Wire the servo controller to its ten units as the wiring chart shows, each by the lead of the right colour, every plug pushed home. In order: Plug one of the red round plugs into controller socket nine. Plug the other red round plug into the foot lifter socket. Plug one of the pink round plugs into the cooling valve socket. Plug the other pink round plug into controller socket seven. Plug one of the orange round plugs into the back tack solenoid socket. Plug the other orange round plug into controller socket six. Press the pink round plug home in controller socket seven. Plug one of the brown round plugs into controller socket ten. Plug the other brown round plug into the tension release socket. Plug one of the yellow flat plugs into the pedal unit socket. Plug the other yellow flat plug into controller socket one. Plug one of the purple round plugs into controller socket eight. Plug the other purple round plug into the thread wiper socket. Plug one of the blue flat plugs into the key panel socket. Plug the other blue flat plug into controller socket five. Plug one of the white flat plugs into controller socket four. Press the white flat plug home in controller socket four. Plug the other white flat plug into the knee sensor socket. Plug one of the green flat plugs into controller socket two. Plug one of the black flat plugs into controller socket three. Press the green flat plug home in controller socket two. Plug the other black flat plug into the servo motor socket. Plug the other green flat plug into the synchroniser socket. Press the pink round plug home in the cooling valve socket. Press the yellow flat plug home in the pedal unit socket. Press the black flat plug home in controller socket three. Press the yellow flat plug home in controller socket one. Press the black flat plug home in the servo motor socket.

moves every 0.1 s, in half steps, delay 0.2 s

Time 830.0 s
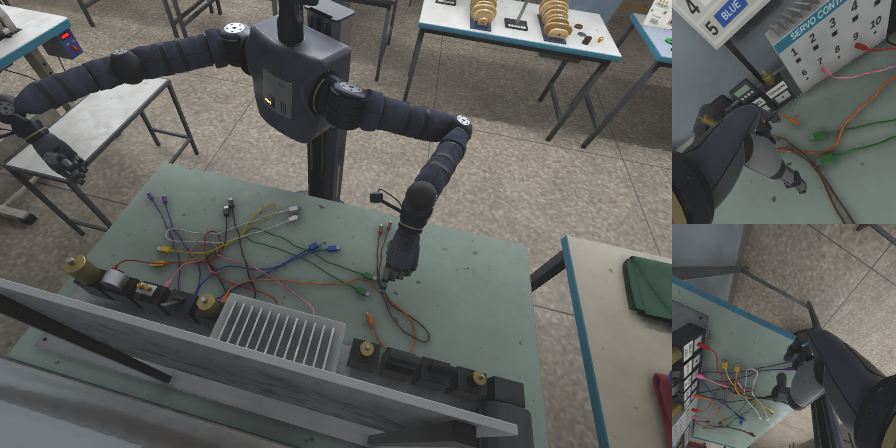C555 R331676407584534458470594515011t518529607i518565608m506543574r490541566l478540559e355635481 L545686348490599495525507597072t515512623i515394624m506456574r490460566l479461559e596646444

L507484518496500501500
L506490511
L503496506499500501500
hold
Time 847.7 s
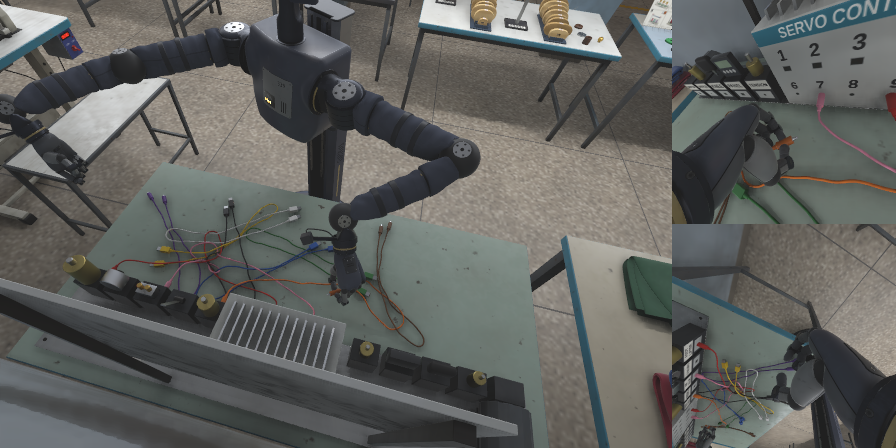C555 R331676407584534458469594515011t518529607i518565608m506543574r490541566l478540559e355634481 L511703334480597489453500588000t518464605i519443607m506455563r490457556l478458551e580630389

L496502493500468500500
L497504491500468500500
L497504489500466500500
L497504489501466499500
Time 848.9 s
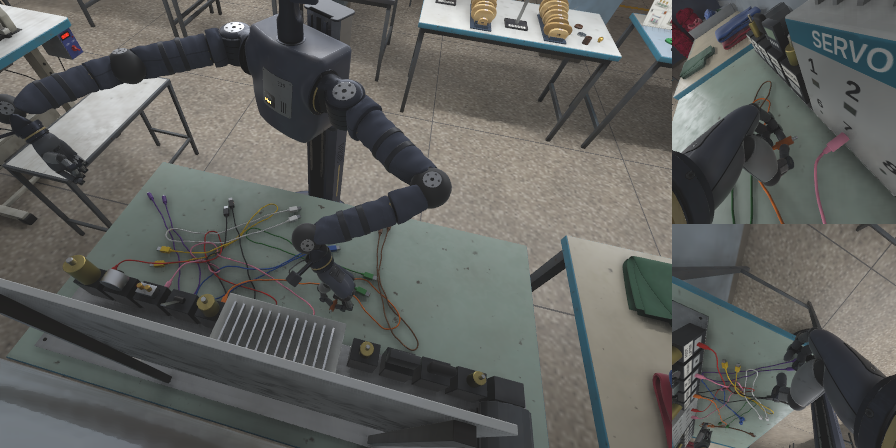C555 R331676407584534458469594515011t518529607i518565608m506543574r490541566l478540559e355634481 L510705326492597479406500535000t518464605i519443607m506455563r490457556l478458551e561637372

L501504487500484500500
L503502489500488500500
hold
hold
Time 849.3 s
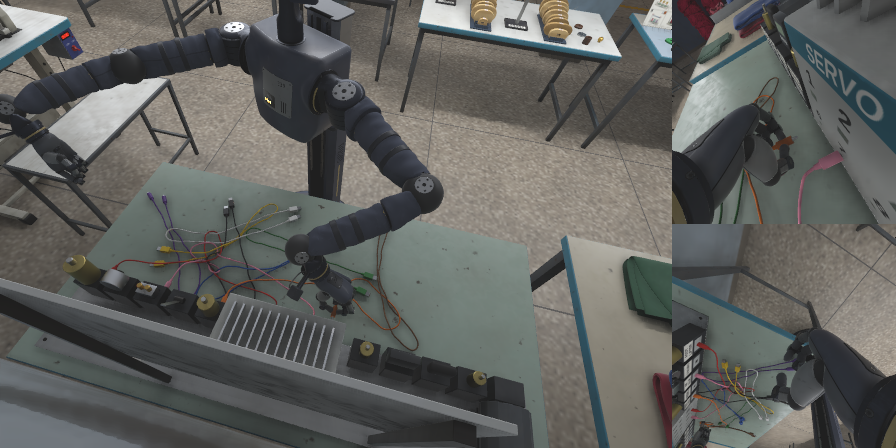C555 R331676407584534458469594515011t518529607i518565608m506543574r490541566l478540559e355634481 L511706323495597478402500522000t518464605i519443607m506455563r490457556l478458551e558638370

hold
L500500497
L499500496
L497498491
L496498487
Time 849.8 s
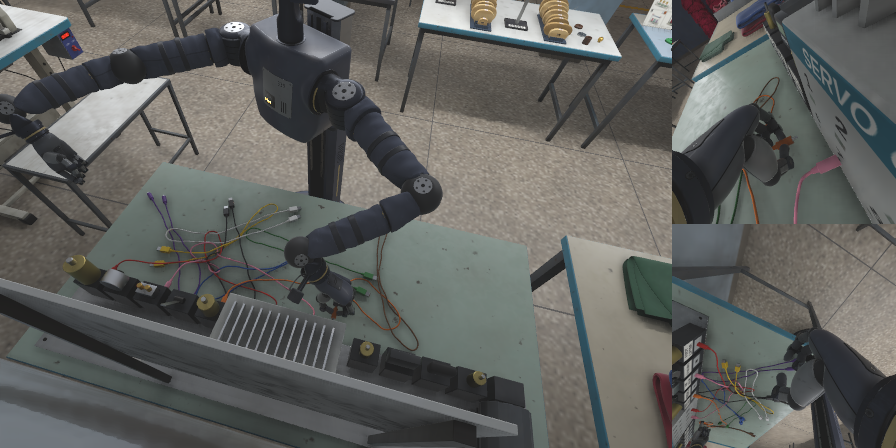C555 R331676407584534458470594515011t518529607i518565608m506543574r490541566l478540559e355634481 L511706322495597478402500521000t518464605i519443607m506455563r490457556l478458551e557639370

L496498484
L496498482
L497498483
L497500486500502500500
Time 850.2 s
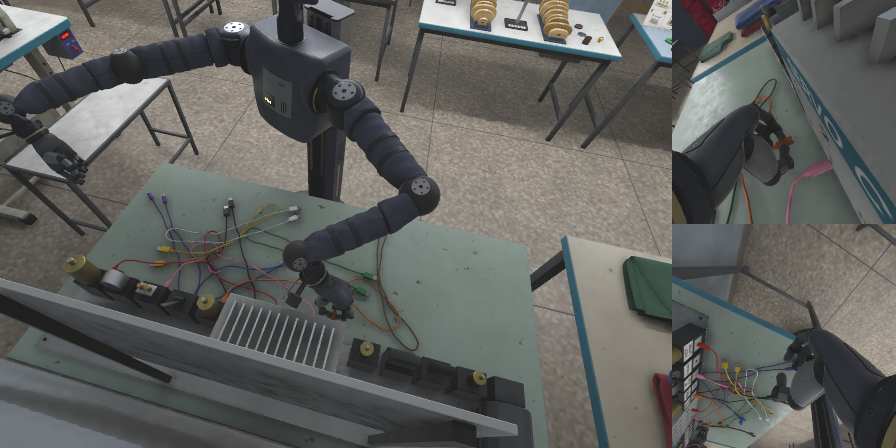C555 R331676407584534458470594515011t518529607i518565608m506543574r490541566l478540559e355634481 L510706319495597478402500521000t518464605i519443607m506455563r490457556l478458551e556639369

L499500490
hold
L499498499
Lt502484491i504516488
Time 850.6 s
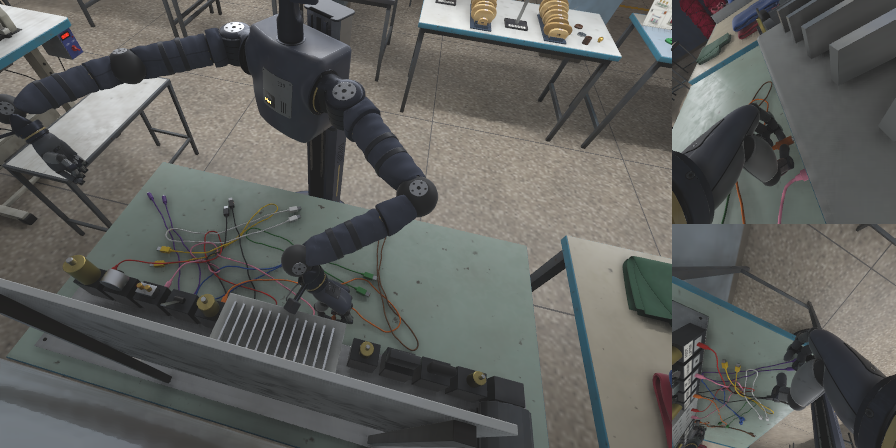C555 R331676407584534458470594515011t518529607i518565608m506543574r490541566l478540559e355634481 L510706316495597478403500522000t518464605i519443607m506455563r490457556l478458551e555639369

L500500500
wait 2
L501500499
L500500497503500500500
L499498496
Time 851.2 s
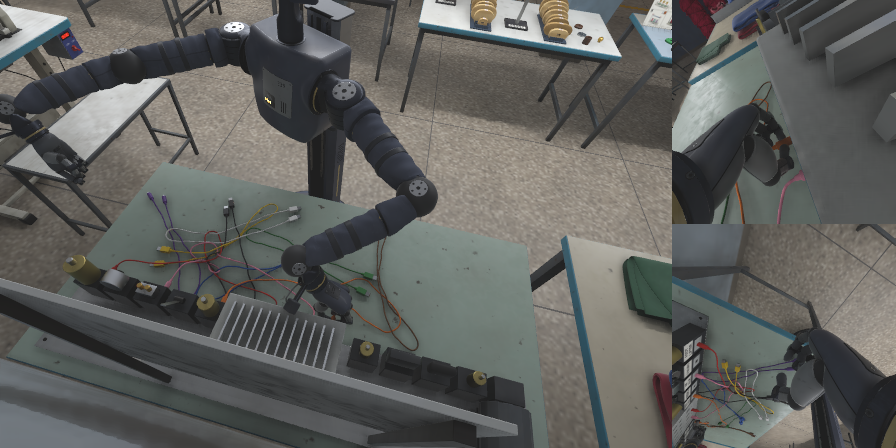C555 R331676407584534458470594515011t518529607i518565608m506543574r490541566l478540559e355634481 L509706316495597478403500522000t518464605i519444607m506455563r490457556l478458551e555639369

L499498493
L499500493
L499500493
L499498496
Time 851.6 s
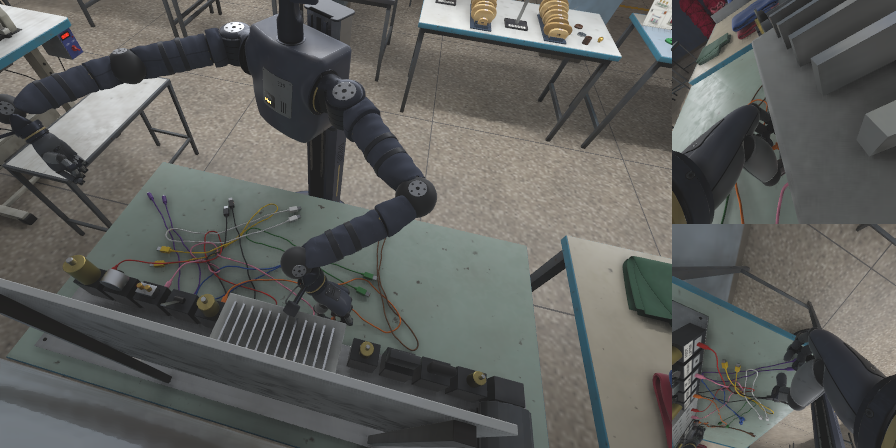C555 R331676407584534458470594515011t518529607i518565608m506543574r490541566l478540559e355634481 L509706315495598480402500522000t518464605i519444607m506455563r490457556l478458551e554639368

L499498496
hold
L500500500
hold
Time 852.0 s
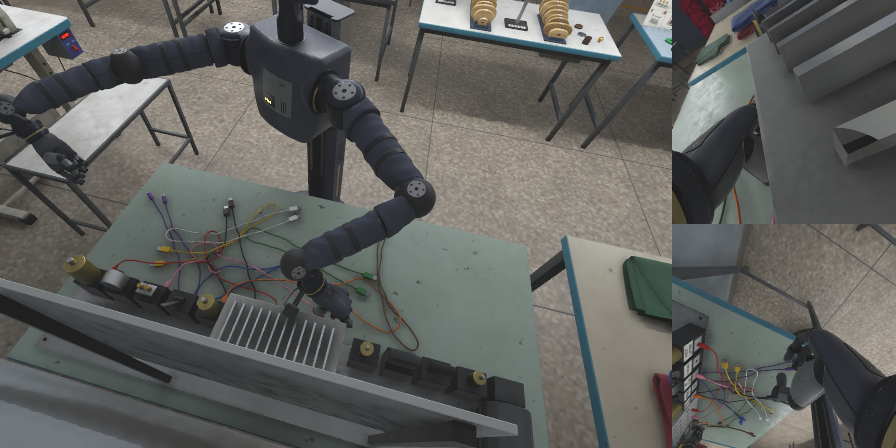C555 R331676407584534458470594515011t518529607i518565608m506543574r490541566l478540559e355634481 L509706314495598480403500522000t518464605i519444607m506455563r490457556l478458551e553639368

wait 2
L500500500
L500500497497500500500
hold
L500500497
L500498497
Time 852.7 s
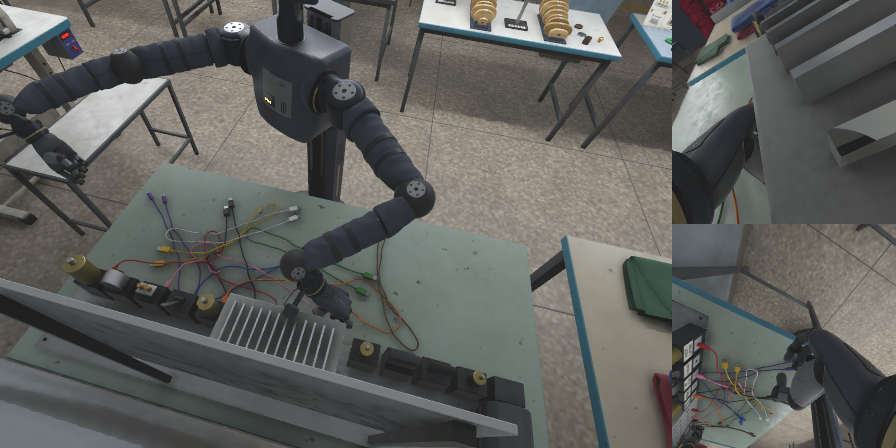C555 R331676407584534458470594515011t518529607i518565608m506543574r490541566l478540559e355634481 L509706314495597478403500522000t518464605i519444607m506455563r490457556l478458551e553639368

L500498497
L500498497
L499498496
hold
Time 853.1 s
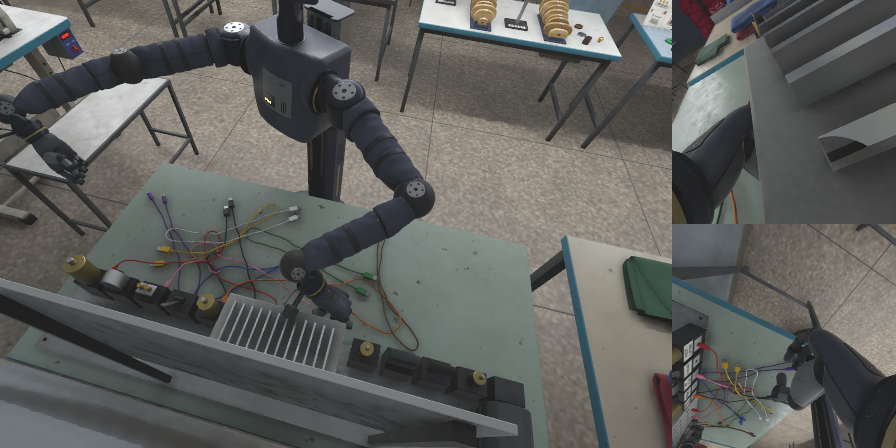C555 R331676407584534458470594515011t518529607i518565608m506543574r490541566l478540559e355634481 L509706313495598478403500522000t518464605i519444607m506455563r490457556l478458551e553639368

L499500496
L500500494
L500500500
hold
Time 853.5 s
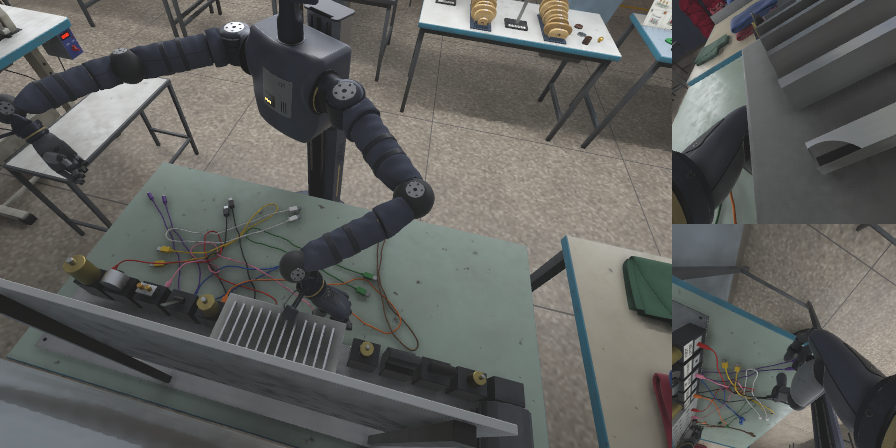C555 R331676407584534458469594515011t518529607i518565608m506543574r490541566l478540559e355634481 L509706312495597478403500522000t517464605i519444607m506455563r490457556l478458551e553640368

hold
hold
hold
hold
hold
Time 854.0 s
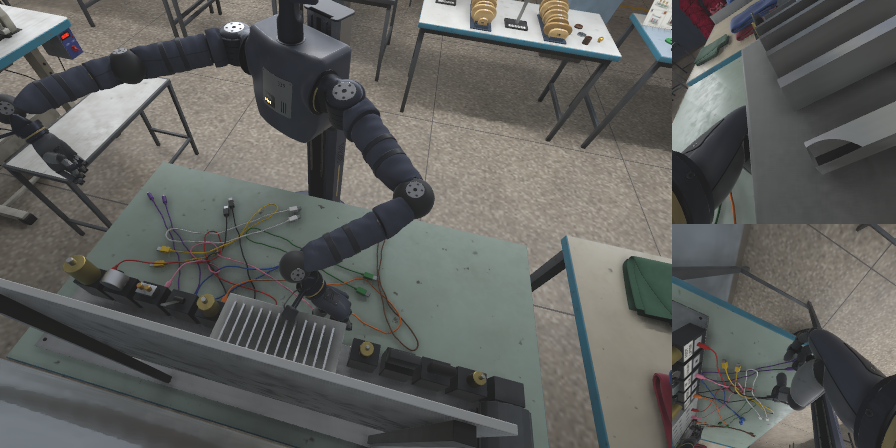C555 R331676407584534458470594515011t518529607i518565608m506543574r490541566l478540559e355634481 L509706312495597478403500522000t518464605i519444607m506455563r490457556l478458551e553640368

L500500497
L499500490
L497500486
L496500484t504484492
hold
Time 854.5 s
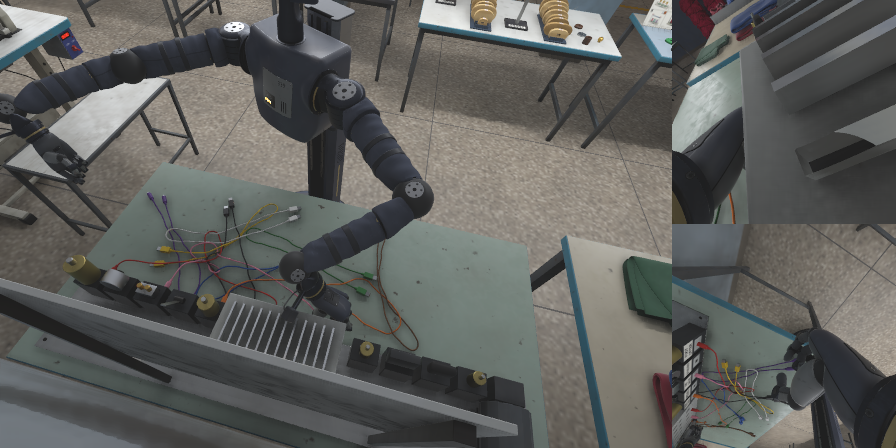C555 R331676407584534458469594515011t518529607i518565608m506543574r490541566l478540559e355634481 L509706312495598478402500522000t516464605i519443607m506455563r490457556l478458551e552640367

L497500489
L496500487
hold
L496500487
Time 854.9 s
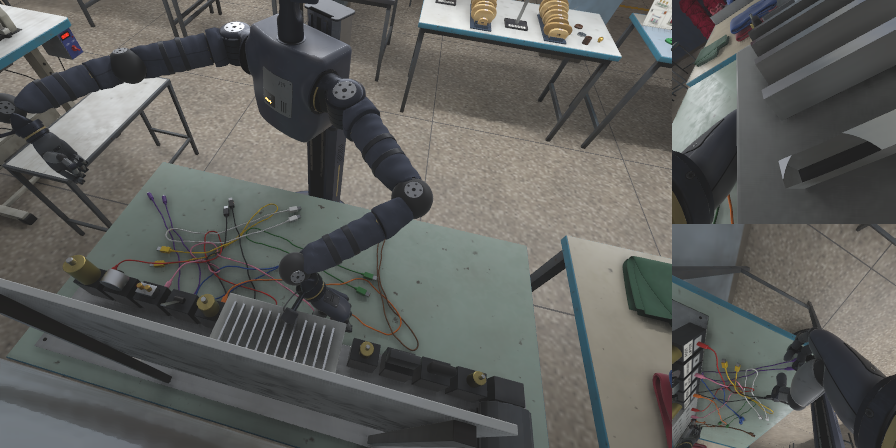C555 R331675407584534458469594515011t518529607i518565608m506543574r490541566l478540559e355634481 L509706311495598478403500522000t516464605i519444607m506455563r490457556l478458551e552640367

hold
L497500489
L497500489
L496500487
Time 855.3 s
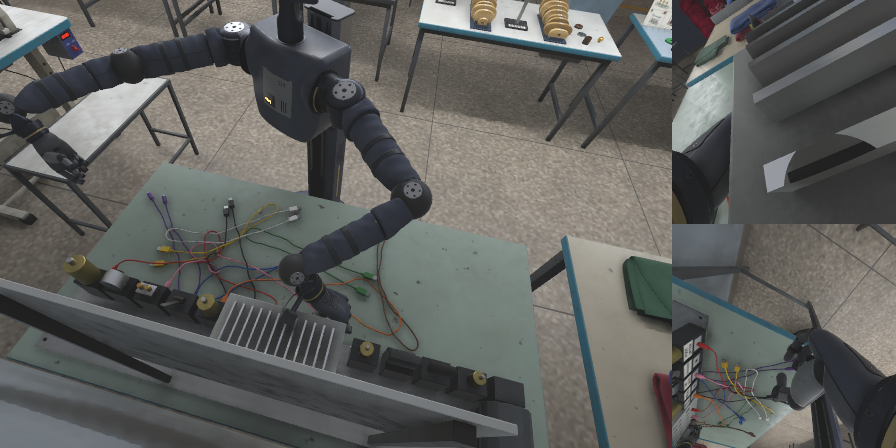C555 R331676407584534458469594515011t518529607i518565608m506543574r490541566l478540559e355634481 L509706310495598478403500522000t516464605i519444607m506455563r490457556l478458551e552640367

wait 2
L496500487
hold
L496500484
hold
L496500487
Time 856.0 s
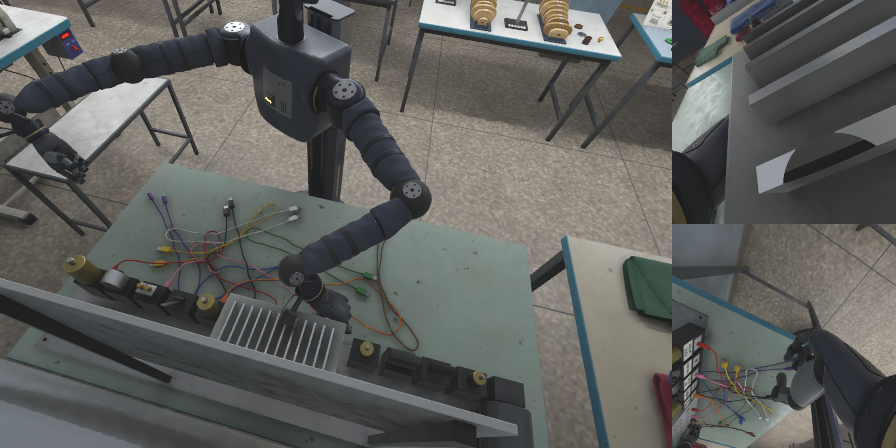C555 R331675407584534458469594515011t518529607i518565608m506543574r490541566l478540559e355634481 L508706310496598478402500522000t516464605i519443607m506455563r490457556l478458551e551640367

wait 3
L497500489t507483492
L499500496
L500500500
L500500503
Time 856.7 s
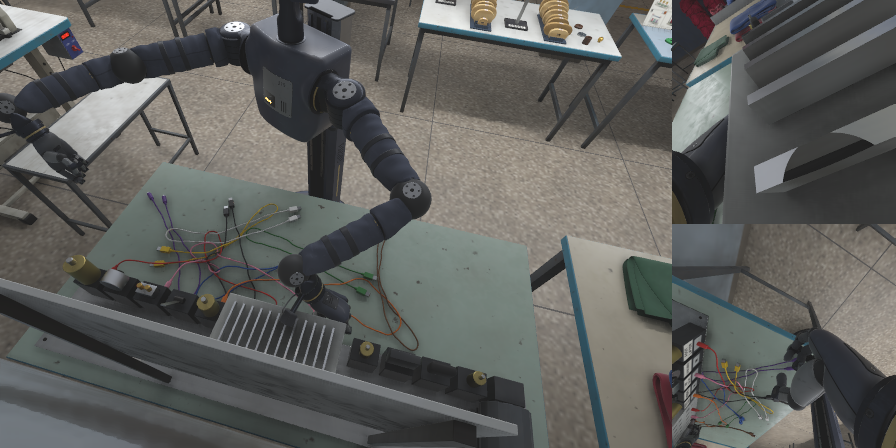C555 R331675407584534458469594515011t518529607i518565608m506543574r490541566l478540559e355634481 L508706310495597478402500522000t516464605i519443607m506455563r490457556l478458551e551640367

L501500504
L503500506500500500500
L503500506
L503500506
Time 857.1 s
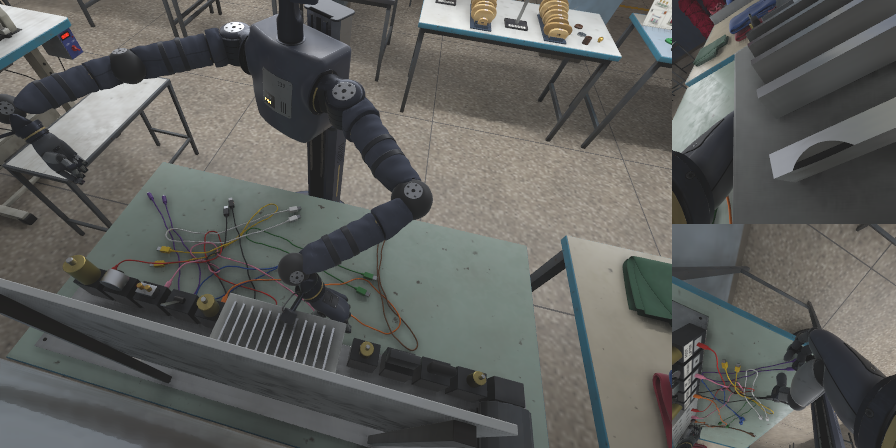C555 R330676407584534458470594515011t518529607i518565608m506543574r490541566l478540559e355634481 L508706311495597478403500522000t519465606i519444607m506455563r490457556l478458551e552640367

hold
L504500504
hold
L503500503
hold
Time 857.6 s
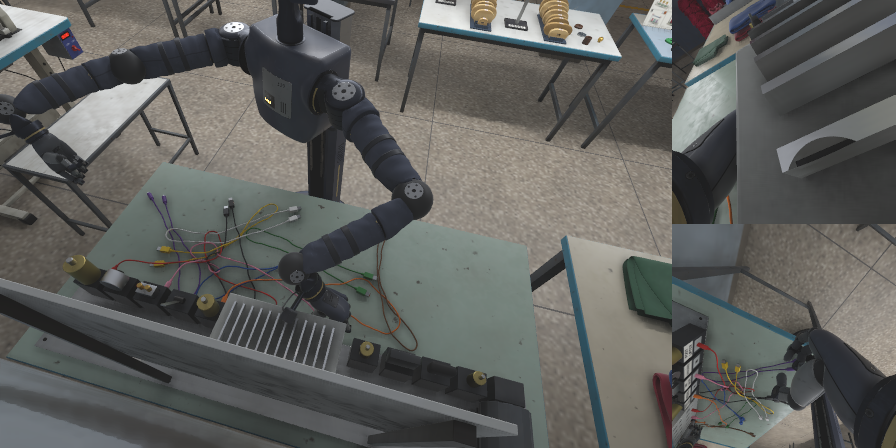C555 R330676407584534458470594515011t518529607i518565608m506543574r490541566l478540559e355634481 L508706311495597478403500523000t520465606i519444607m506455563r490457556l478458551e552640367

hold
L501500501
Lt502483491
hold
hold
L500500500
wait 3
Lt501485493i503515490
L501500501t500493497i501507496
L503500503t500501500i499500500
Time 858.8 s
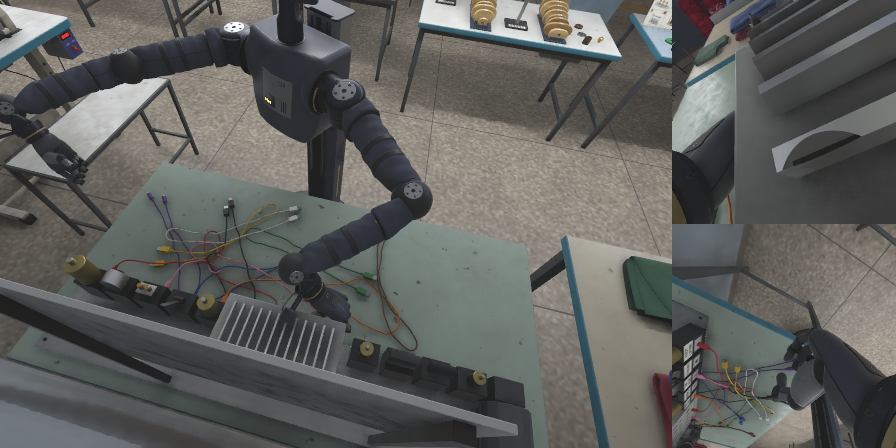C555 R331676407584534458470594515011t518529607i518565608m506543574r490541566l478540559e355634481 L508706311495597478403500522000t519465606i519444607m506455563r490457556l478458551e552640367

Lt501502500i500499500
L503500503t501503501i500497500
Lt500504501i499496500
Lt500503499
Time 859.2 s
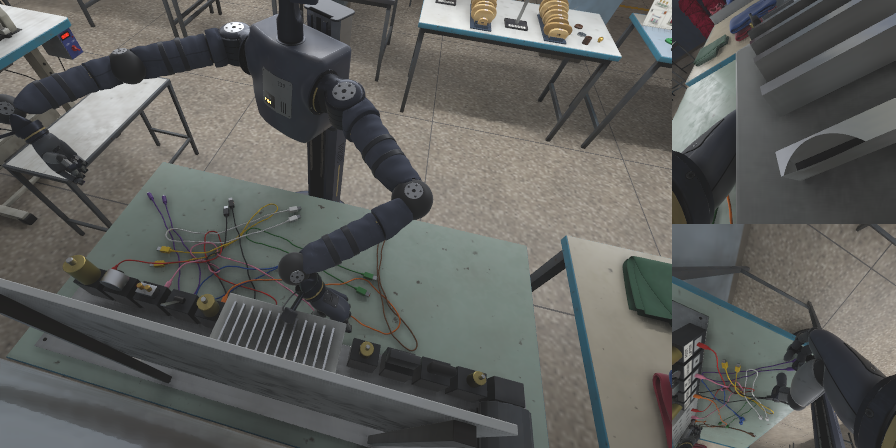C555 R331676407584534458470594515011t518529607i518565608m506543574r490541566l478540559e355634481 L508706311495597478403500522004t520467606i518442607m506455563r490457556l478458551e552640367

Li500497500
Lt499500500i500498500m500501505r500501502l500500503
Li500498500m500502507r500502506l501502505
Lm500501505
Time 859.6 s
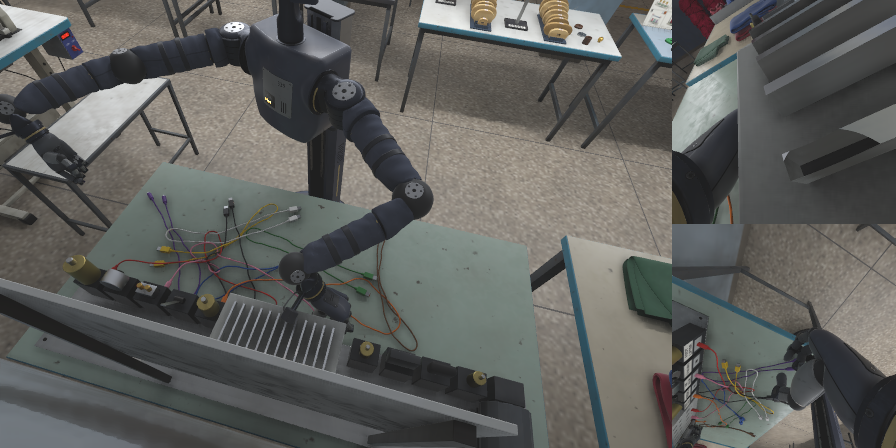C555 R331676407584534458470594515011t518529607i518565608m506543574r490541566l478540559e355634481 L509706311495597478403500522009t520470606i518438607m506455563r490457556l478458551e552640367

L500498500t499500500m500500504l500501502
L499494501m500500504r500500503l500500502
L499486501t499500500m500500504
L500480503l500500502
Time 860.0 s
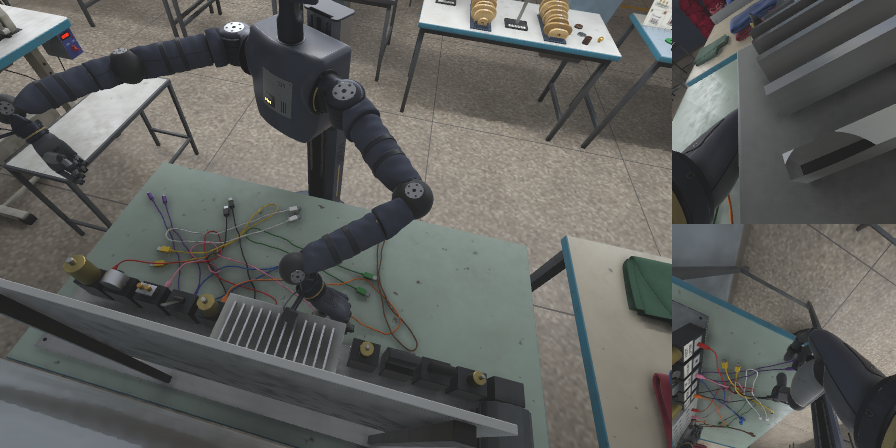C555 R331676407584534458470594515011t518529607i518565608m506543574r490541566l478540559e355634481 L509706311495597478403500522009t518470607i518436608m506456570r490459562l478460556e552640367

L499478504r500500502
L496480504m500500501
L494486503r500501502l501501502
hold
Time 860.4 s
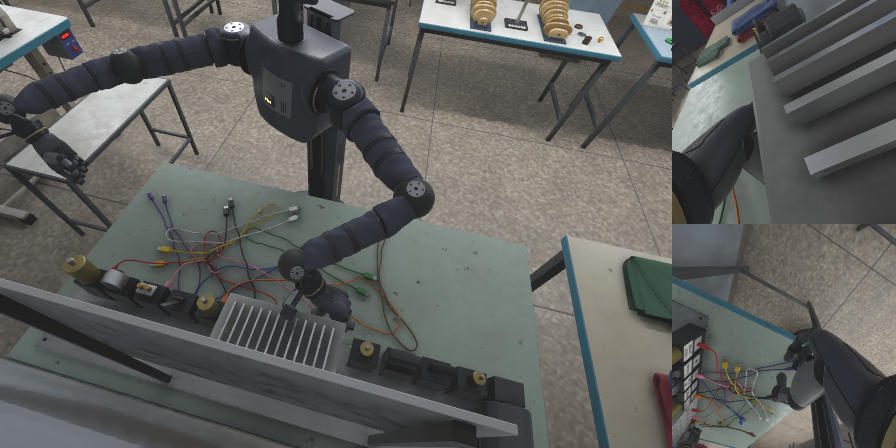C555 R331676407584534458470594515011t518529607i518565608m506543574r490541566l478540559e355634481 L508702312495597478403500522009t518470607i518436608m506456574r490459565l478460558e553639368

hold
hold
L497500500
L493498501
L487496504
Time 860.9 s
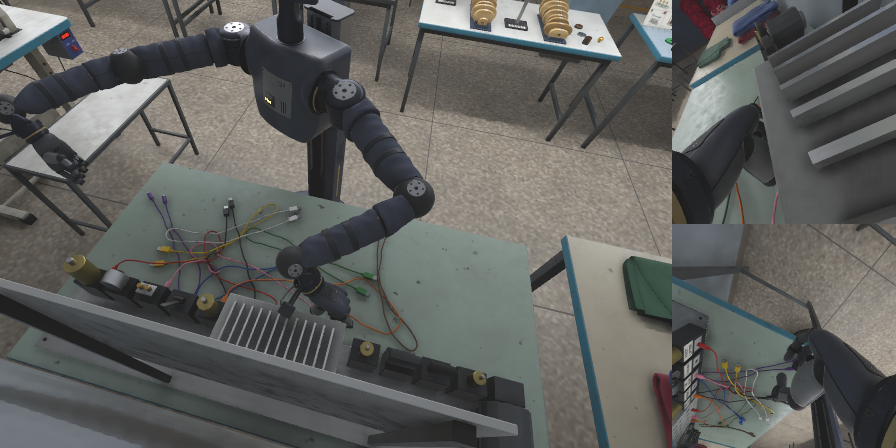C555 R331676407584534458470594515011t518529607i518565608m506543574r490541566l478540559e355634481 L507700312495597478403500522009t518470607i518436608m506457574r490460566l479461560e553639367

L482496504
L479496504
L476496504
L475498506
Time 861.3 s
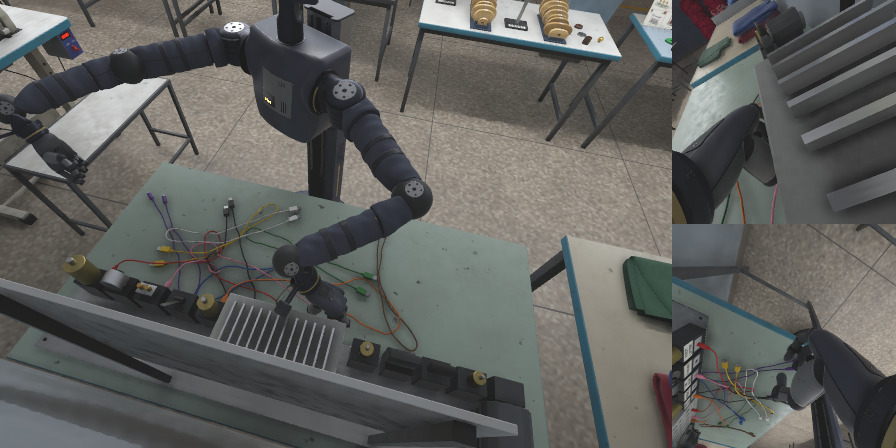C555 R331676407584534458470594515011t518529607i518565608m506543574r490541566l478540559e355634481 L504700313495597478403500522009t518470607i518436608m506457574r490460566l479461560e550639366

L473502507
L475506506
L479508504
L486512503
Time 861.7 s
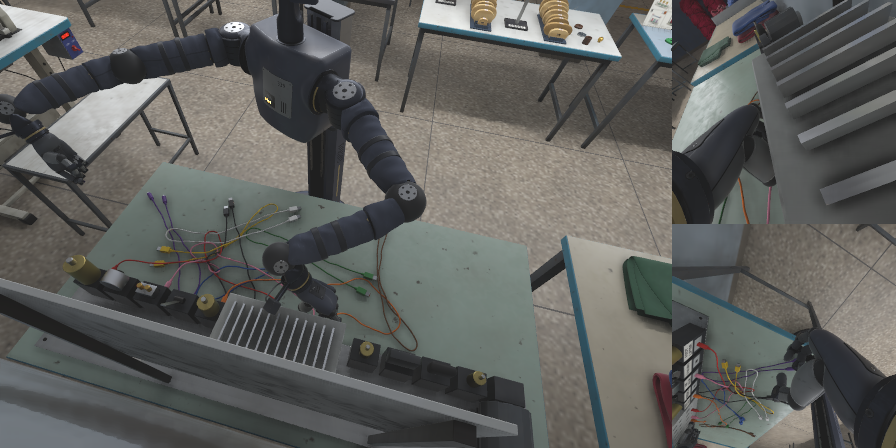C555 R331676407584534458470594515011t518529607i518565608m506543574r490541566l478540559e355634481 L499700314495597478403500522009t518470607i518436608m506457574r490460566l479461560e546640365

L493516501
L497514500
L499510499
hold
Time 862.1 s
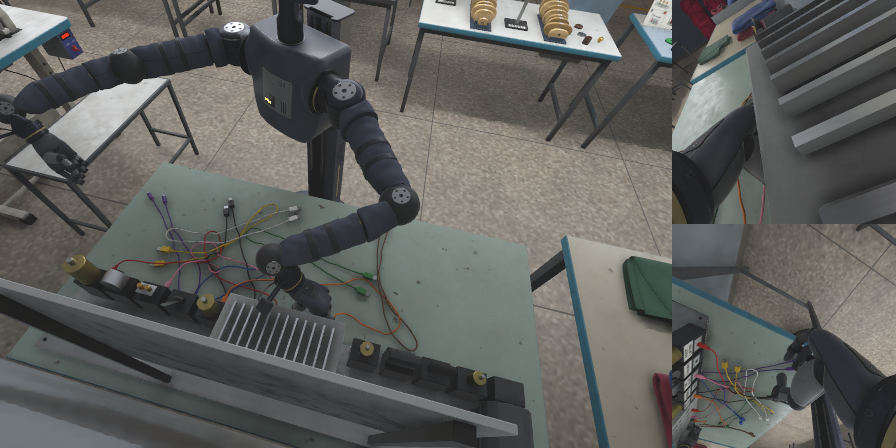C555 R331676407584534458470594515011t518529607i518565608m506543574r490541566l478540559e355634481 L496703314495597478403500522009t518470607i518436608m506457574r490460566l479461560e544642364

hold
hold
L503500500
L503504500
hold
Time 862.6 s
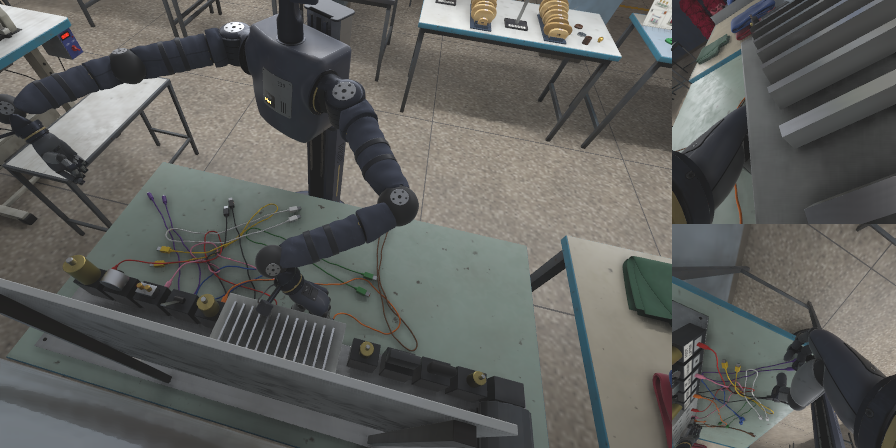C555 R331676407584534458470594515011t518529607i518565608m506543574r490541566l478540559e355634481 L496704314495597478403500522009t518470607i518436608m506457574r490460566l479461560e544642364

L500504500
L500504500
L501506501
L501506501
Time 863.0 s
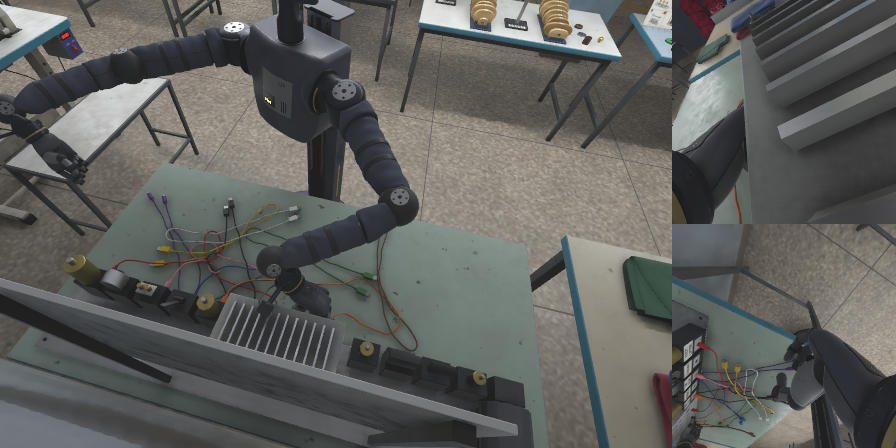C555 R331676407584534458470594515011t518529607i518565608m506543574r490541566l478540559e355634481 L496704314495597478403500522009t518470607i518436608m506457574r490460566l479461560e544642364

L500506500
hold
L500502500
hold
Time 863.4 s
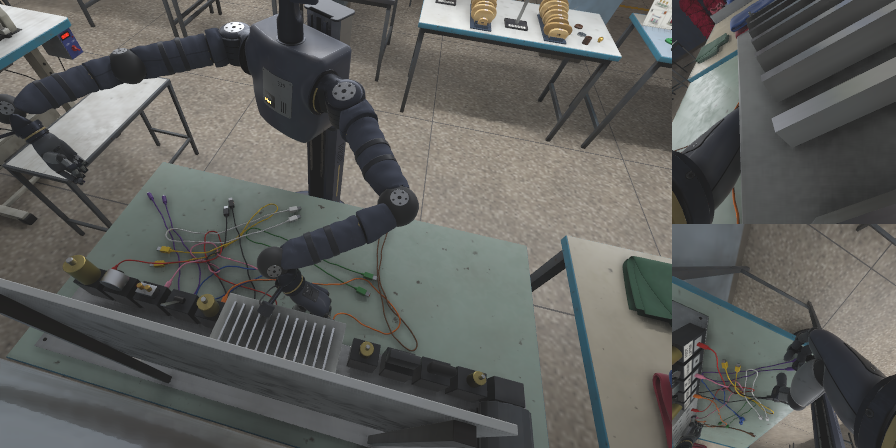C555 R331676407584534458470594515011t518529607i518565608m506543574r490541566l478540559e355634481 L496706314495597478403500522009t518470607i518436608m506457574r490460566l479461560e544643364

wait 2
Lt500495500i500505500
hold
Li501505500
Lt500502499i501505500
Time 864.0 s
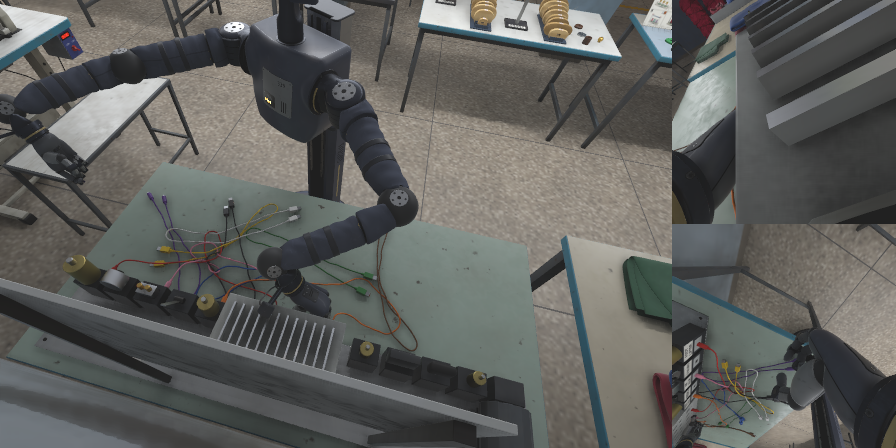C555 R331676407584534458470594515011t518529607i518565608m506543574r490541566l478540559e355634481 L496706314495597478403500522004t518467607i518440608m506457574r490460566l479461560e544643364

Li501505500
Lt500501499i499500500
Lt501492497i501505496m500500498r500500498l500500498
Lt501485493i502511492m500500497r500500497
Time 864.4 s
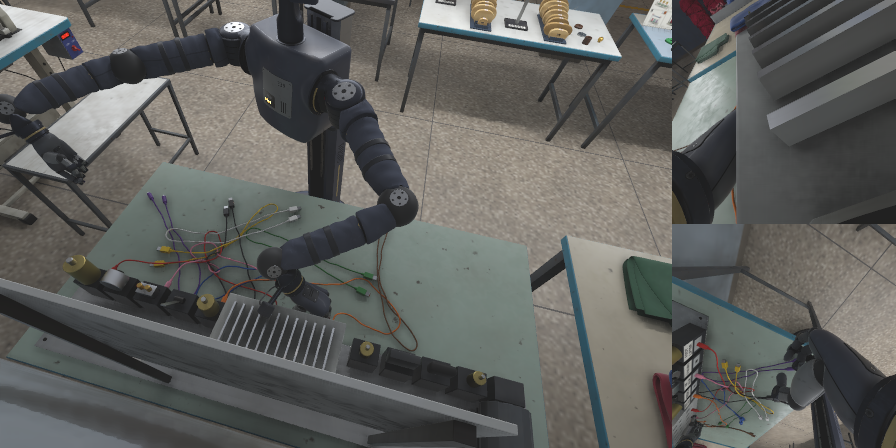C555 R331676407584534458469594515011t518529607i518565608m506543574r490541566l478540559e355634481 L497706314495597478403500522004t518469606i519444608m506457574r490460566l479461560e544643364

Lt502482490i503515489m500500497r500500497l500500497
L500500500m500500497r500500497
Lt502483491i502517489m500500497r500500497l501500498
Lm500500497r500500497l501499498
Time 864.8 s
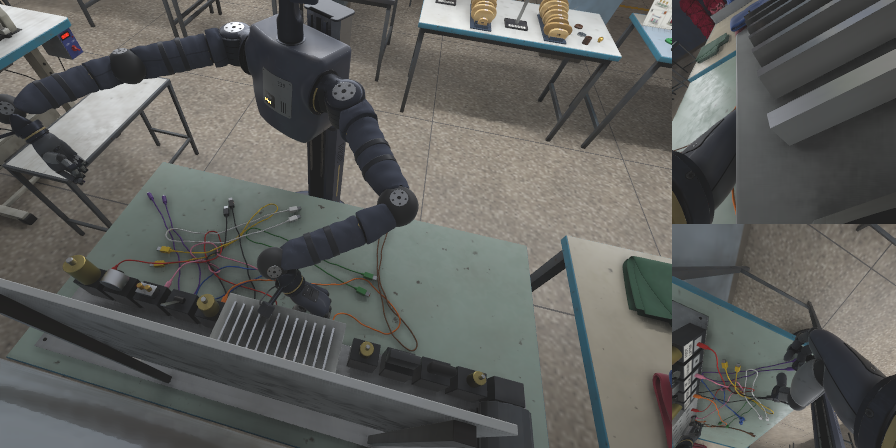C555 R331676407584534458470594515011t518529607i518565608m506543574r490541566l478540559e355634481 L496706314495597478403500522000t518465605i520444607m507456571r490460563l479461557e544643364

Lm500500497r500500497l501499498
Li504517488m500500497r500500497l500500498
Lt502483490m500500497r500499497l500500498
hold
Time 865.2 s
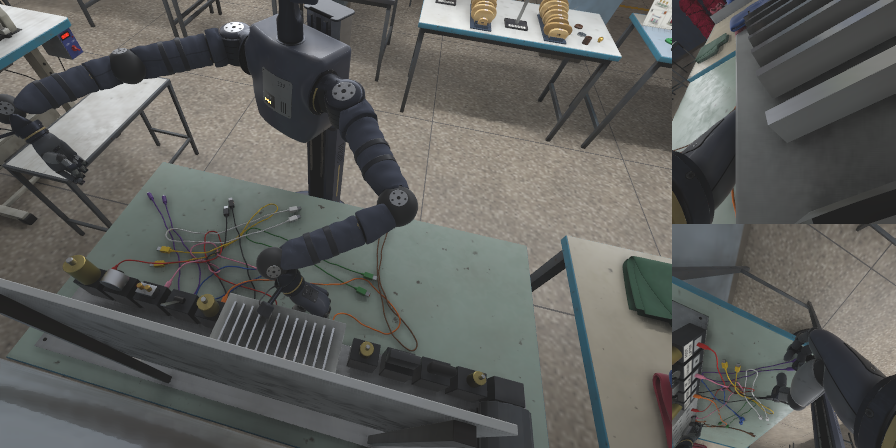C555 R331676407584534458470594515011t518529607i518565608m506543574r490541566l478540559e355634481 L496706314495597478403500522000t518465606i519444608m507456567r491460559l479460554e544643364

Lm500499498l500499498
hold
Lm500499498r499499499
L500500497
L499500493r499499499l500499499
L499500487
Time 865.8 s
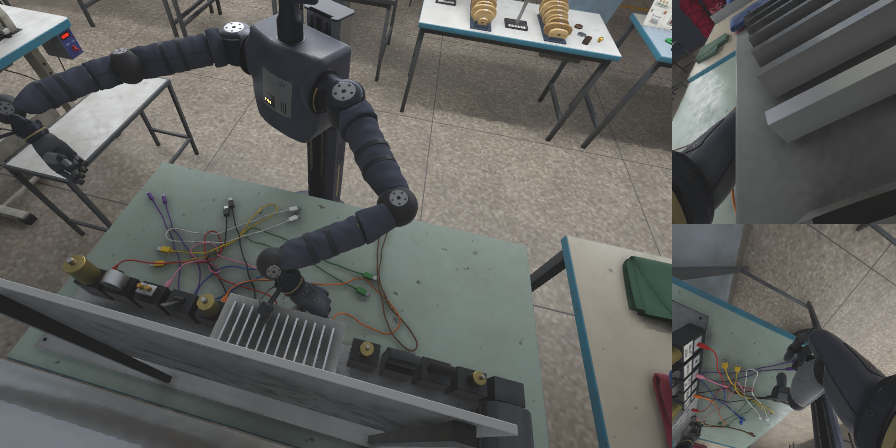C555 R331676407584534458470594515011t518529607i518565608m506543574r490541566l478540559e355634481 L496706314495597478403500522001t517465606i519444608m507455563r490459556l479459551e544643364

L496500484
hold
hold
hold
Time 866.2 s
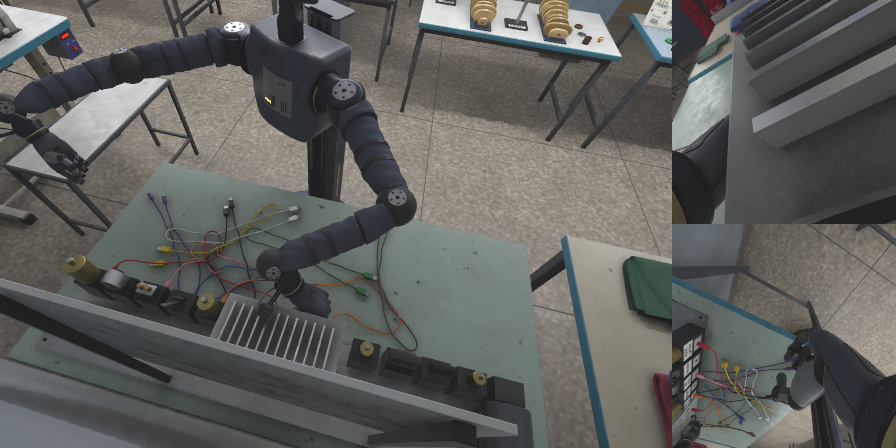C555 R331676407584534458469594515011t518529607i518565608m506543574r490541566l478540559e355634481 L496706313496598478403500522000t516465605i519444608m507455562r490458556l478458551e543643364

L499500487
hold
hold
hold
L496502487
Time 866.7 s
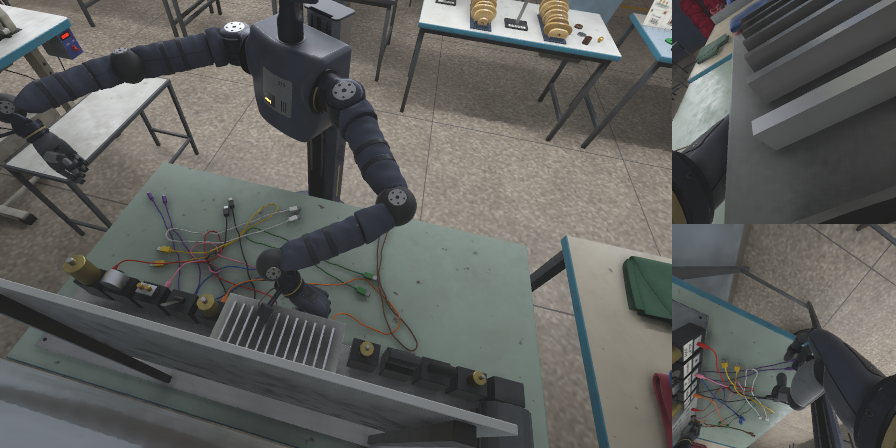C555 R331675407584534458469594515011t518529607i518565608m506543574r490541566l478540559e355634481 L496706313495597478403500522000t515465605i519444608m507455562r490458556l478458551e543643364

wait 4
L497502489t503491496i502510494
L499502490t500501500i500501500
Lt500502500i500499500
L499502493t500503500i499497500
Lt501504500i500496499
Lt501505501i499493500m500501503r500501502l500501501
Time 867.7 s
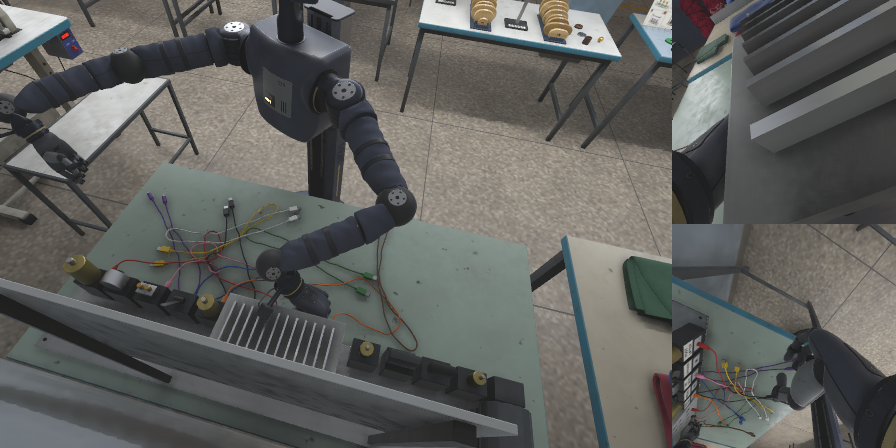C555 R331676407584534458470594515011t518529607i518565608m506543574r490541566l478540559e355634481 L496706312495597478403500522003t515466605i518442608m507455562r490458556l478458551e543643364

L500496503t502505501m500501507r500501506l501503503
L500492503t502501501i500497500m500502507r500501505l501502505
L501486501m500500506
L500480503m500500505r500500502l500500502
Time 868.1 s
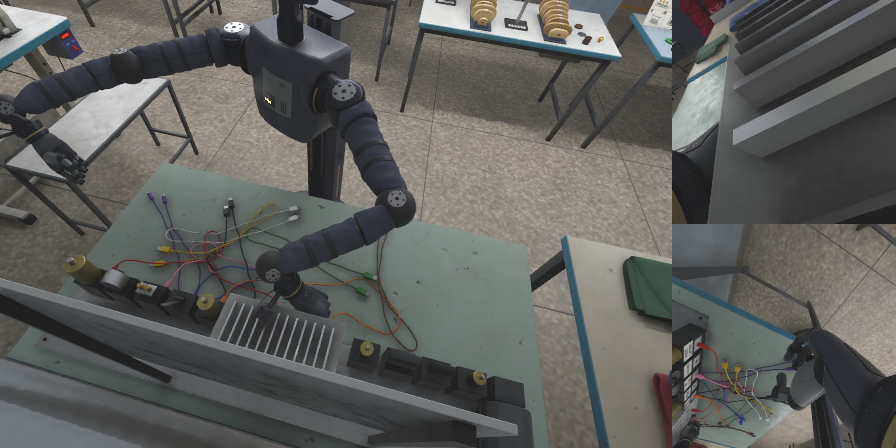C555 R331676407584534458470594515011t518529607i518565608m506543574r490541566l478540559e355634481 L496706312495597478403500522012t516472606i517435608m507456568r490459560l479460553e543643364

L500474506r500500502l500500502
L501472507r500500502
L504470513r500500502l500500502
L506470520r500500502l500500502
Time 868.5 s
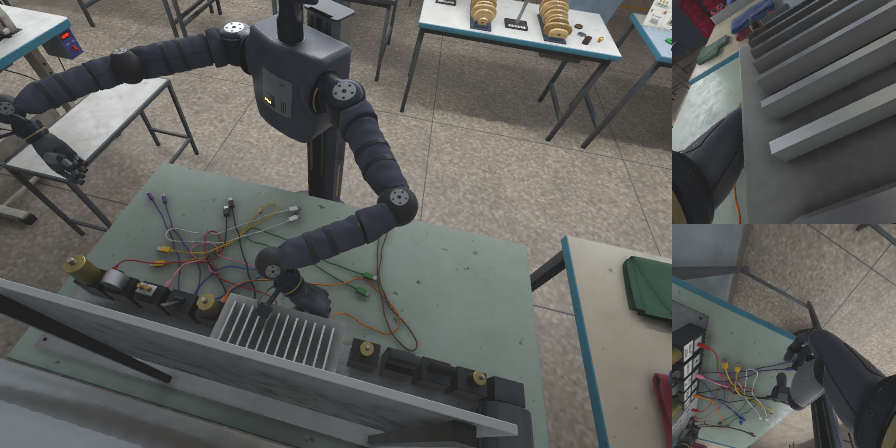C555 R331676407584534458470594515011t518529607i518565608m506543574r490541566l478540559e355634481 L496701313495597478403500522010t517471606i518435608m507457573r490459563l479461557e544641364

L505474528r500500502
L507478530
L506488520l501500501
L501496507
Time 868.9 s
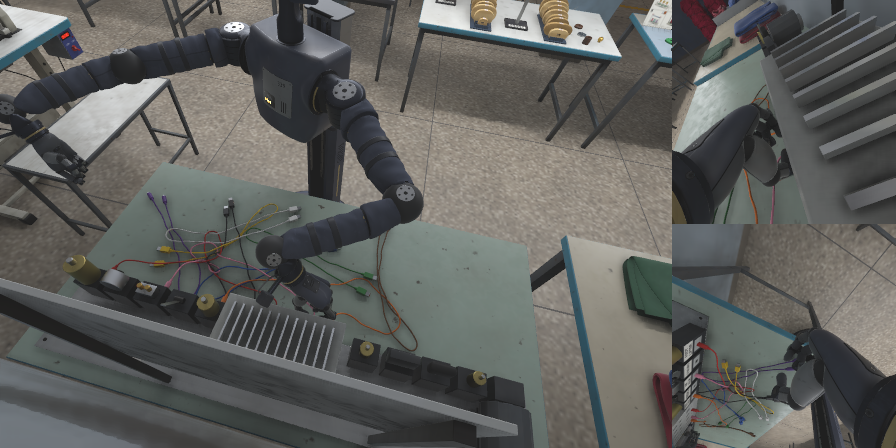C555 R331676407584534458470594515011t518529607i518565608m506543574r490541566l478540559e355634481 L497695318495597478403500522010t517471606i518435608m507457574r490459565l478461559e548640365

hold
hold
L506498506500506500500
L511496511500512500500
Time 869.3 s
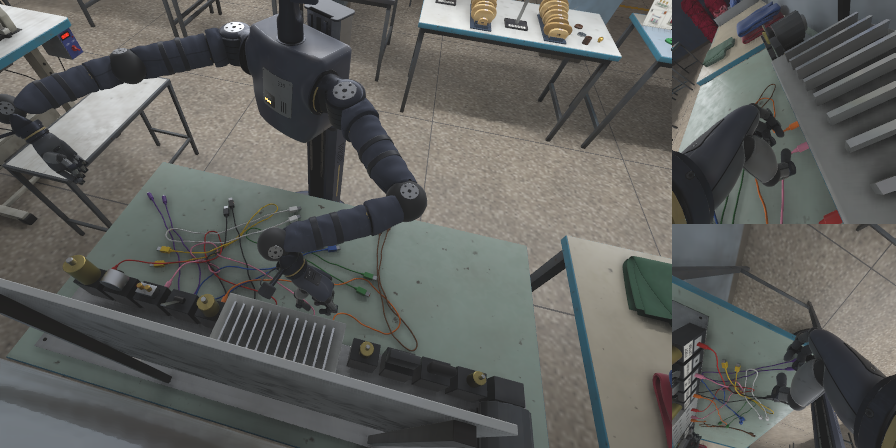C555 R331676407584534458470594515011t518529607i518565608m506543574r490541566l478540559e355634481 L498694319495597478403500522010t517471606i518435608m507457574r490459566l479461560e548639365

L517494517499518501500
L521492521499524501500
L525488526499530501500
L528486531500534500500
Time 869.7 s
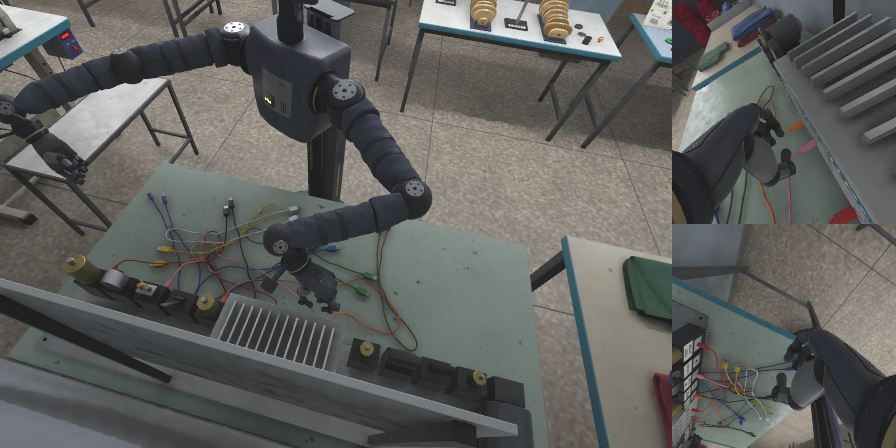C555 R331676407584534458470594515011t518529607i518565608m506543574r490541566l478540559e355634481 L500693322492597478405500532010t517471606i518435608m507457574r490459566l479461560e555638369

L530486533499536501500
L531486534499536501500
L531486534499536501500
L528486534500536500500
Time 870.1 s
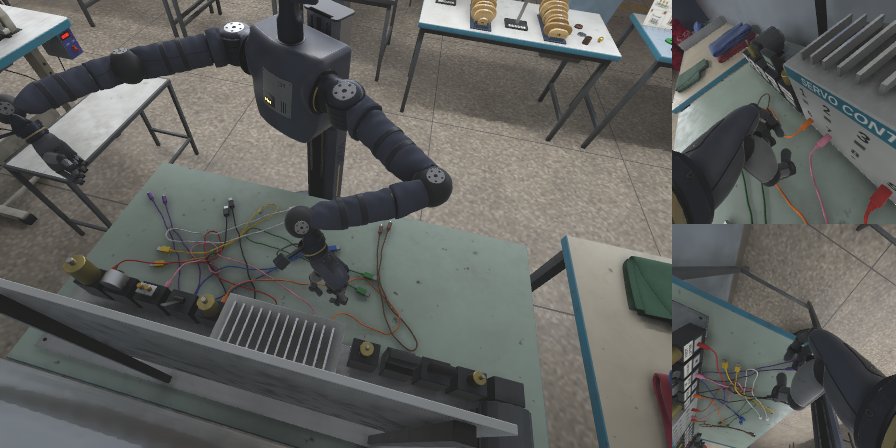C555 R331676407584534458470594515011t518529607i518565608m506543574r490541566l478540559e355634481 L506691328486597480416500555010t517471606i518435608m507457574r490459566l479461560e569634378

L527490533500534500500
L528492531501534501500
L528492528500536503500
L528494528499536501500e548480574
